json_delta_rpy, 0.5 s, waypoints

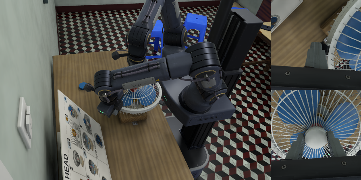R 376 95 1006, 0 0 -100, 1 -100 0, 43. L 483 204 952, -22 -22 -95, -67 -68 31, 0. Base. Camera 623 794 1678, -25 -67 -70, -96 27 9

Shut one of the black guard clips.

{"right": {"position": {"x": -0.1, "y": 0.0, "z": 0.4}, "grip": 0.20}, "left": {"position": {"x": -4.4, "y": -4.3, "z": -3.2}}}
